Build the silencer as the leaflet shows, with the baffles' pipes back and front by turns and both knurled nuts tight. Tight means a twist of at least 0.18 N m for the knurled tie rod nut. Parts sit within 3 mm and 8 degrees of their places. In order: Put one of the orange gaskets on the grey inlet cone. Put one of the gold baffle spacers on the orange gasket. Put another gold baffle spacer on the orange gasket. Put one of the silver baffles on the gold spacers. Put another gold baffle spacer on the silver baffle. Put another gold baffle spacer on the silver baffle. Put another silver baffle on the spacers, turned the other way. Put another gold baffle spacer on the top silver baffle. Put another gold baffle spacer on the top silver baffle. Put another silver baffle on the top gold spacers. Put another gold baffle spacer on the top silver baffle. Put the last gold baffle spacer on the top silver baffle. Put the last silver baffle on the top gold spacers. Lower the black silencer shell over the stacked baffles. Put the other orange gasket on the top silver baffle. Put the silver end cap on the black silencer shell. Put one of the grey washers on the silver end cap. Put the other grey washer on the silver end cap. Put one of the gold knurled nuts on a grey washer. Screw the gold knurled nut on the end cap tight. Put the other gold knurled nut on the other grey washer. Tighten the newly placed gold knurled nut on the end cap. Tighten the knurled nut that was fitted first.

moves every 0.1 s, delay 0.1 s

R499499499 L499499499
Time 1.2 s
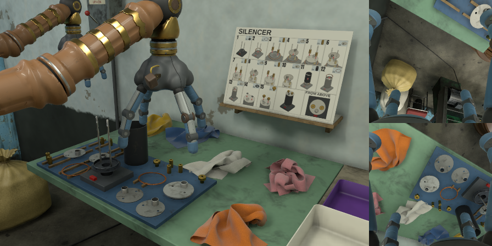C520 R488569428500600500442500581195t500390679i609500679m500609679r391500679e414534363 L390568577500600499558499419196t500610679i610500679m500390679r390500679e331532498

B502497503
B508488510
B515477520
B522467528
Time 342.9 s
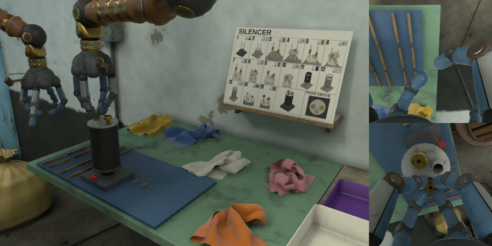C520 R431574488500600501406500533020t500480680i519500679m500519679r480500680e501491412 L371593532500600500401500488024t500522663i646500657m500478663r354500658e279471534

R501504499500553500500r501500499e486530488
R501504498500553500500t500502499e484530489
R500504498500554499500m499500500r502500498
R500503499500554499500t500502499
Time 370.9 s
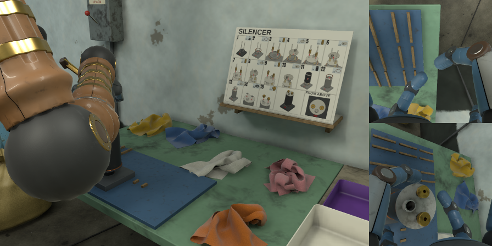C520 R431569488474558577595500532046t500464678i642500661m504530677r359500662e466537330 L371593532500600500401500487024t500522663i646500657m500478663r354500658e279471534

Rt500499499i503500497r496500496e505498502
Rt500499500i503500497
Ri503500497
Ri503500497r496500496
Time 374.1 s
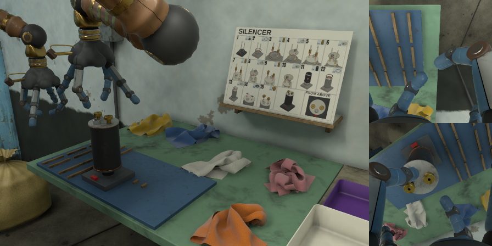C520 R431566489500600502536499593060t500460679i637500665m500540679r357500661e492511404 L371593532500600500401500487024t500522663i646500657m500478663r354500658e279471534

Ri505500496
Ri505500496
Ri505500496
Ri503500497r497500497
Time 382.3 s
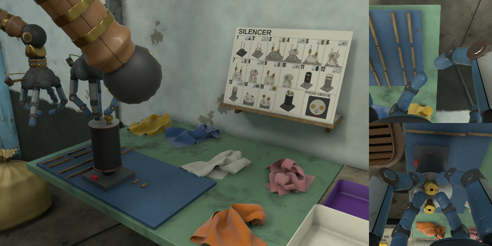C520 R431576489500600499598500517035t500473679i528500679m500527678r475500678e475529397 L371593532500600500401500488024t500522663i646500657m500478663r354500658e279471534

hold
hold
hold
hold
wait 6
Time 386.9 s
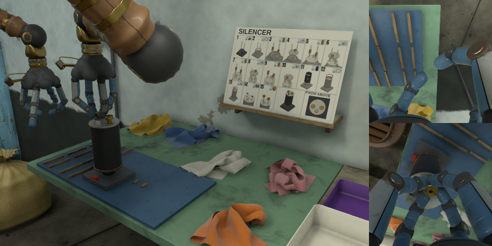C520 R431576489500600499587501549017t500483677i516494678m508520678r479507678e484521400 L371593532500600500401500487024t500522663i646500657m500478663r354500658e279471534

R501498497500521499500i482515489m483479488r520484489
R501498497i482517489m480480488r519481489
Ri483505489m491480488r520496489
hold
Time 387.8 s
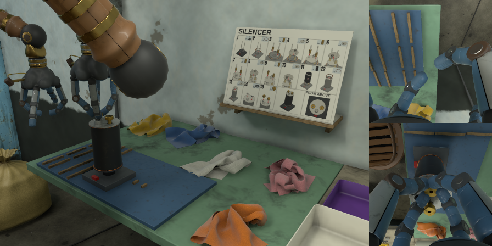C520 R431576489500600499599500516011t500485677i513494676m511516677r481505677e478527398 L371593532500600500401500488024t500522663i646500657m500478663r354500658e279471534

Rt500498501i502500501m499503501r498500501
Rt500498500i502500500m498503500r498500500
Rt500496500i504501500m497504500r496499500
Rt500495500i506503500m497505500r495499500
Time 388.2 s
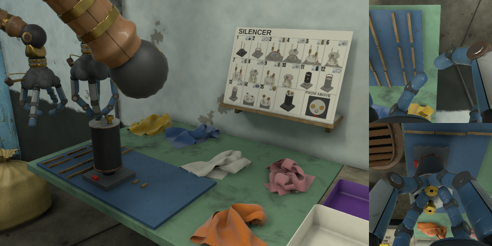C520 R431576489500600499599500516020t500481678i518492678m511521678r478505678e478527398 L371593532500600500401500488024t500522663i646500657m500478663r354500658e279471534

Rt500494500i508505500m493505500r494497500
Rt500494501i507505501m493504501r495496501
Ri505504501m493503501
Ri503503501
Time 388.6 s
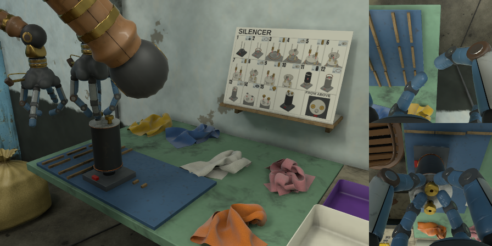C520 R431576489500600499599500516032t500474678i525497678m504526678r475502677e478526398 L371593532500600500401500488024t500522663i646500657m500478663r354500658e279471534

Rm497501500r498499502
hold
hold
hold
hold
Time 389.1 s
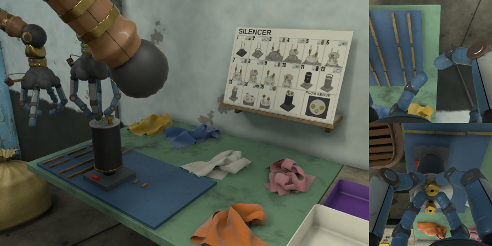C520 R431576489500600499599500516034t500473679i527500679m500527679r475500678e478526398 L371593532500600500401500488024t500522663i646500657m500478663r354500658e279471534

hold
hold
hold
hold
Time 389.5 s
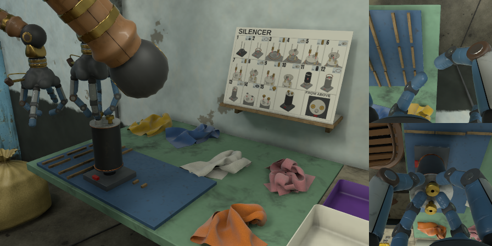C520 R431576489500600499599500516034t500473679i527500679m500527679r476500678e478526398 L371593532500600500401500487024t500522663i646500657m500478663r354500658e279471534

hold
hold
hold
hold
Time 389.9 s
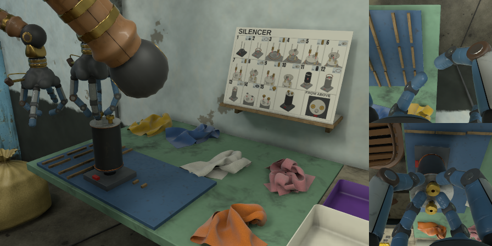C520 R431576489500600499599500516035t500473679i527500679m500528679r476500678e478526398 L371593532500600500401500488024t500522663i646500657m500478663r354500658e279471534

hold
Rr496500501
hold
hold
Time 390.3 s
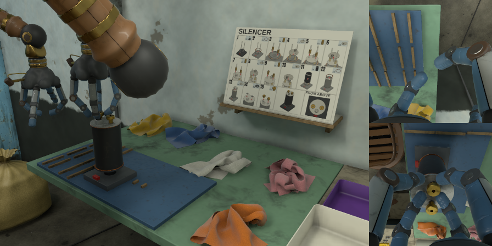C520 R431576489500600499599500516035t500473679i527500679m500528679r476500677e478526398 L371593532500600500401500488024t500522663i646500657m500478663r354500658e279471534

hold
hold
Rr497500502
hold
hold
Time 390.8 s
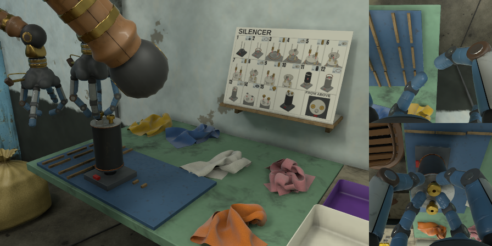C520 R431576489500600499599500516035t500473679i527500679m500528679r475500677e478526398 L371593532500600500401500488024t500522663i646500657m500478663r354500658e279471534

hold
hold
hold
hold
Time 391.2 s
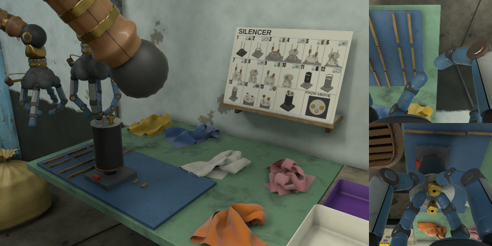C520 R431576489500600499599500516036t500473679i527500679m500528679r476499677e478526398 L371593532500600500401500488024t500522663i646500657m500478663r354500658e279471534

hold
hold
hold
hold
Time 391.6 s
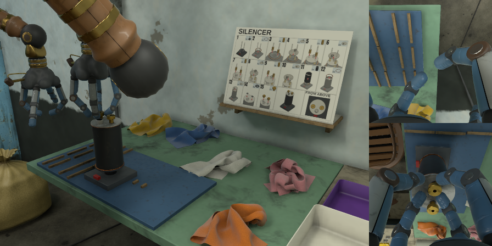C520 R431576489500600499599500516036t500473679i527500679m500529679r476499677e478526398 L371593532500600500401500488024t500522663i646500657m500478663r354500658e279471534

R500496498t500502500i498500500m500497500r498501502e507493504
R500491499t500503499i496500499m500494498r501501500e511488507
R500487499t500508496i489500495m501487494r509500496e512487508
R500487498500496500500t500500501i500501500m501498499r500500501e512486508
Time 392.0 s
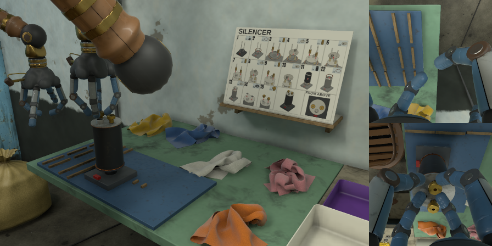C520 R431574489500600499599500516033t500475679i526500678m499527679r475500679e480524399 L371593532500600500401500487024t500522663i646500657m500478663r354500658e279471534

R504491497500480500500t500498501e518481507
R506496495500462501500t500496502i505500503m500505503r495500503e524476505
R508498494500454501500e525474504
R509499493500453500500e524473504
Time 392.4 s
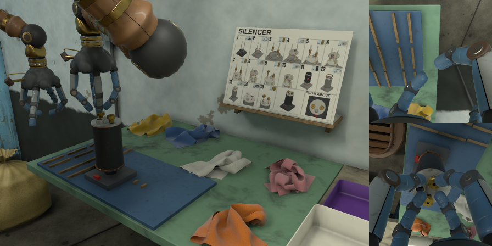C520 R432571488501600500590500544030t500475679i525500678m500525678r475500679e488516401 L371593532500600500401500487024t500522663i646500657m500478663r354500658e279471534

R509499493500453500500e522472504
R508499493499452501500e520472504
R508499494499452501500e519472504
R508500495500453500500e518473504
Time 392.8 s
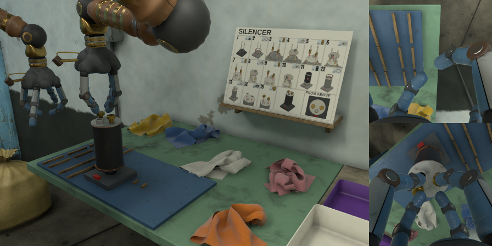C520 R435571486501600500546499589031t500475679i525500679m500525679r475500679e498504402 L371593532500600500401500488024t500522663i646500657m500478663r354500658e279471534

R508499494500453500500e516473504
R508499494500453500500e515473503
R509499494500453501500e513473504
R508499493499453500500e512474504
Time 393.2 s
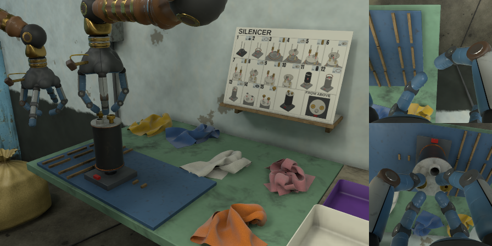C520 R439571484501600501467500594031t500475679i525500679m500525679r475500679e505492404 L371593532500600500401500487024t500522663i646500657m500478663r354500658e279471534

R508499493500453500500e511474504
R507500494500456500500
R505505495500473500500e503494499
R501510497500491501500e497510496
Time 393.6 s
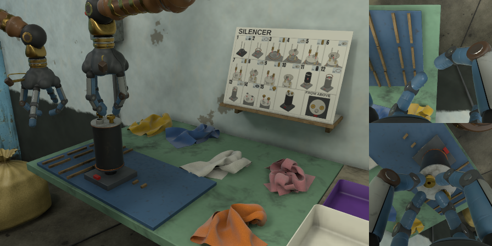C520 R443571482501600501414500551031t500475679i525500679m500525679r475500679e511481405 L371593532500600500401500488024t500522663i646500657m500478663r354500658e279471534

R500511498e495513498
R500508498500500500500
R500505498
R499503498
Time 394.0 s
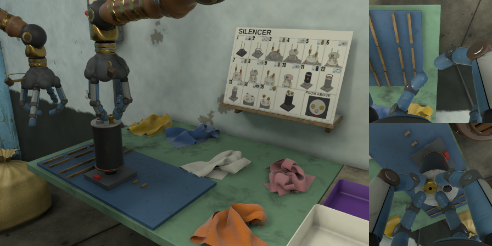C520 R443575481500600501410500543031t500475679i525500679m500525679r475500679e510484403 L371593532500600500401500488024t500522663i646500657m500478663r354500658e279471534

hold
hold
R500499499
hold
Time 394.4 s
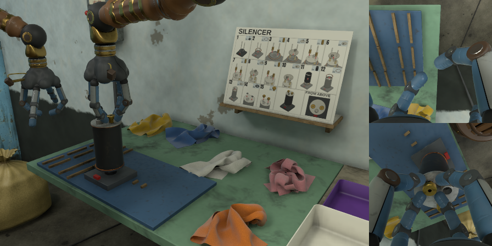C520 R443576481500600501410500543031t500475679i525500679m499525679r475500679e510485403 L371593532500600500401500488024t500522663i646500657m500478663r354500658e279471534

hold
hold
hold
hold
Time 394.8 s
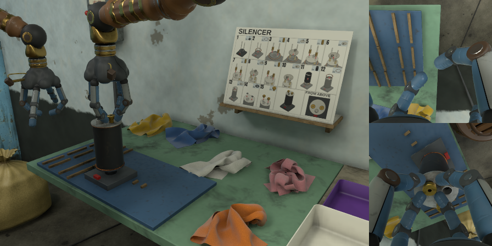C520 R443576481500600501410500543030t500475679i525500679m499525679r475500679e509485403 L371593532500600500401500488024t500522663i646500657m500478663r354500658e279471534

Rt500504500i496500500m501496500r505500500
Rt500505500i495500500m501495500r506500500
Rt500505500i495500500r506500500
Rt500505500i494500500m501494500r507500499
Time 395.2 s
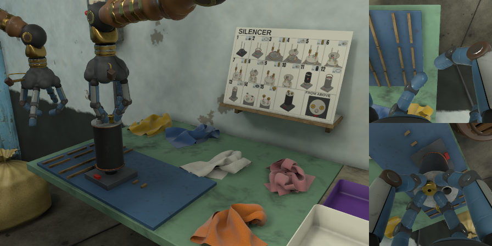C520 R443576482500600501410500543025t500477679i523500679m499522679r477500680e509485404 L371593532500600500401500487024t500522663i646500657m500478663r354500658e279471534

Rt500501500i495500500m501494500r503500499
Ri494500499m501500499
R500501498500505500500t500505498i494500497m500494497r509500496
R501501498500521500500t500512495i488500493m500487493r517500492
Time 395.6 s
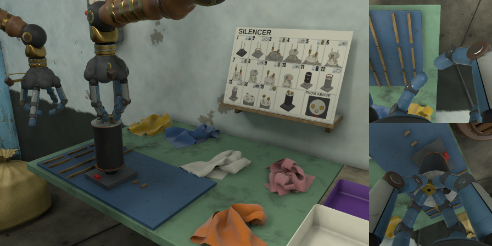C520 R443576482500600501410500544022t500478680i519500680m500519680r478500681e509485404 L371593532500600500401500487024t500522663i646500657m500478663r354500658e279471534

R501500499500536500500t500513494i485500491m500483492r520500490
R500500498500542500500t500514493i482501490m498482490r522497489
R500500498500543500500t500515492i479503488m494480489r523494488e490523492
R500500498500543500500i480506487m491480488r523491487
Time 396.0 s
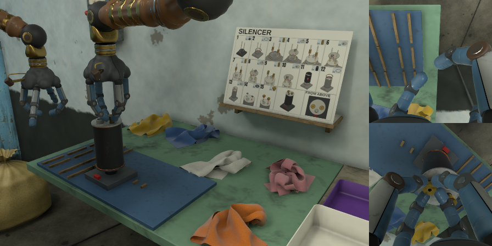C520 R443576482500600501438500578019t500480680i518497679m506518679r480505680e507493400 L371593532500600500401500487024t500522663i646500657m500478663r354500658e279471534

R500501498500538500500i481509489m489480489r523488487
R500500498500522500500i482512490m486481489r523484487
Ri484514491m485482490r523480487
R502500498i485515491m484483490r523480486
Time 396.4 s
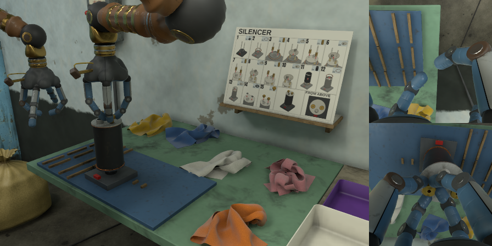C520 R442576482500600500483500599015t500481679i515493677m508516678r480511680e503501397 L370593532500600500401500487024t500522663i646500657m500478663r354500658e279471534

Rt501515492i485516491m483484490
Rt501510495i489506494m492488494r517488491
Rt500502499i497500499m498497499r504497499
Rt500499500i500497500m500501500r500500501
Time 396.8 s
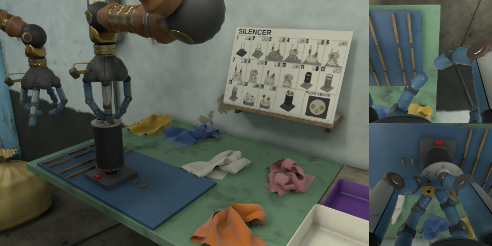C520 R442576482501600500483500599015t500481679i515497678m508516678r479510680e503501397 L371593532500600500401500487024t500522663i646500657m500478663r354500658e279471534

Rt500498500i501498500m500501500r499500500
Ri502499499m499502499r498499499
Rt500497499i502500499m499503499r497499499
Rt500494500i507502500m496507500r494496500
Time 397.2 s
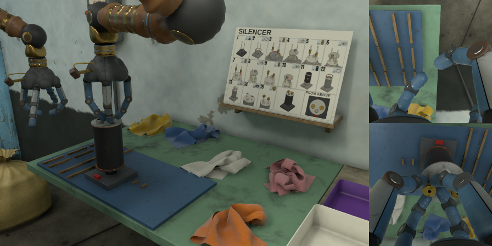C520 R442576481501600500484500599019t500479680i517495678m509518678r478511680e503501396 L371593532500600500401500488024t500522663i646500657m500478663r354500658e279471534

Rt500494500i508504501m494508501r494493500
Ri508504501m493506501r496492499
Ri507504502m495504501
Rr500496500
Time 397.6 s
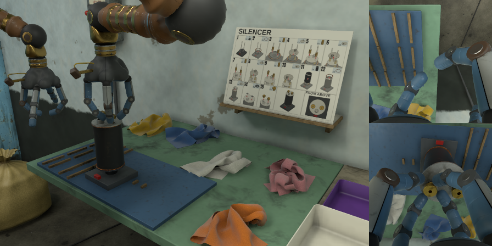C520 R443576481500600500484500599033t500473679i522497677m504525678r472504679e503501396 L371593532500600500401500488024t500522663i646500657m500478663r354500658e279471534

Rm498501500
hold
hold
hold
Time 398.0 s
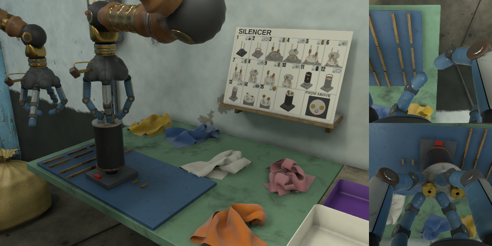C520 R442576481500600500484500599035t500472679i526500678m500527679r472501679e503501396 L371593532500600500401500488024t500522663i646500657m500478663r354500658e279471534

hold
hold
Rr501500499
hold
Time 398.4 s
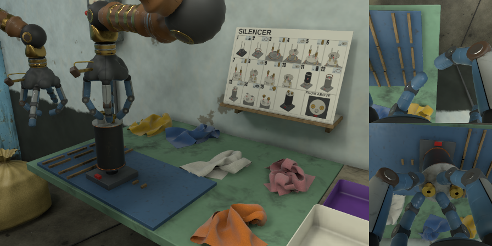C520 R442575481500600500484500599035t500472679i528500679m500527679r472500680e503501396 L371593532500600500401500487024t500522663i646500657m500478663r354500658e279471534

hold
hold
hold
hold
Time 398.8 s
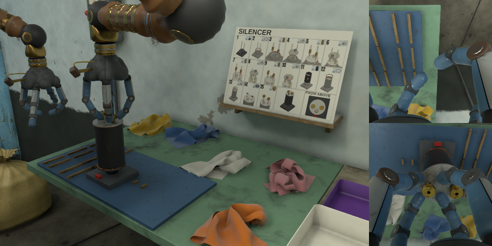C520 R442575481500600500484500599035t500472679i528500679m500527679r471500679e503501396 L371593532500600500401500488024t500522663i646500657m500478663r354500658e279471534

hold
hold
hold
hold
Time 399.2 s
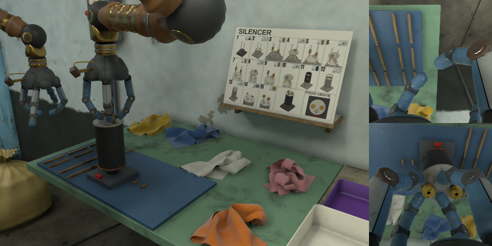C520 R443575481500600500484500599035t500472679i528500679m500527679r471500679e503501396 L371593532500600500401500488024t500522663i646500657m500478663r354500658e279471534

hold
hold
hold
hold
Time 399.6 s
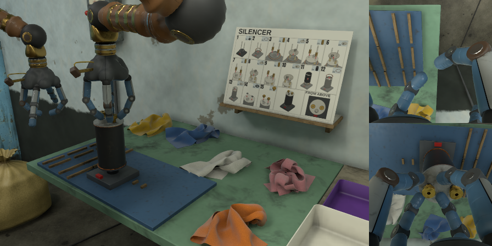C520 R443575481500600500484500599035t500472679i528500679m500527679r470500679e503501396 L371593532500600500401500488024t500522663i646500657m500478663r354500658e279471534

hold
hold
hold
hold
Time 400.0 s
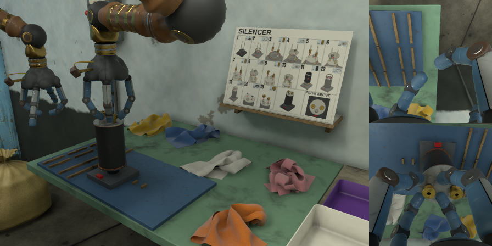C520 R443575481500600500484500599035t500472679i527500678m500527679r470500679e503501396 L371593532500600500401500488024t500522663i646500657m500478663r354500658e279471534

hold
hold
hold
hold
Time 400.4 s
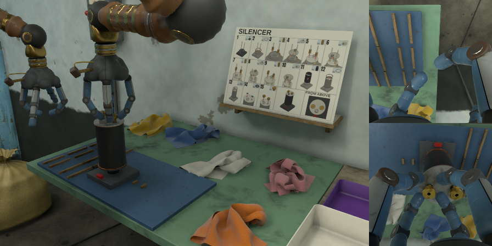C520 R443575481500600500484500599035t500472679i527500678m500527679r470500679e503501396 L371593532500600500401500488024t500522663i646500657m500478663r354500658e279471534

hold
hold
hold
hold
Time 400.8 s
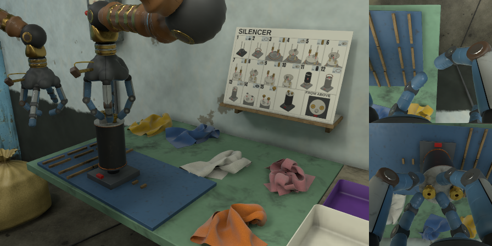C520 R443575481500600500484500599035t500472679i527500678m500527679r470499679e503501396 L371593532500600500401500488024t500522663i646500657m500478663r354500658e279471534

hold
hold
hold
hold
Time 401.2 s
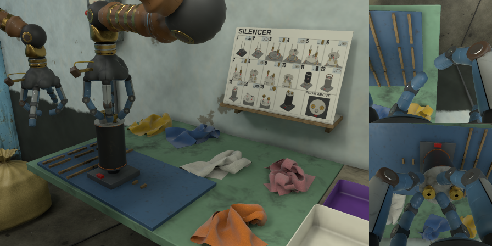C520 R443575481500600500484500599035t500472679i528500678m500527679r470499679e503501396 L371593532500600500401500488024t500522663i646500657m500478663r354500658e279471534

hold
hold
hold
hold
